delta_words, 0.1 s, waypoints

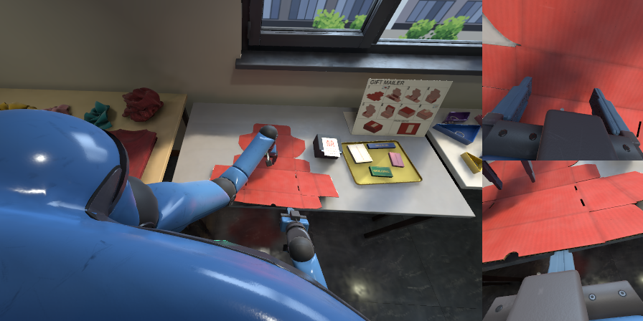R 202 762 237, 8 64 76, 99 0 -10, 0. L 114 802 505, 1 100 6, 99 0 -11, 94. Base. Camera 1596, 0 85 53, 100 0 0

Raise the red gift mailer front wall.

R left 1 down 38 near 12 tipnear 1 open 1 L left 2 up 17 near 4 tipaway 2 B499500500
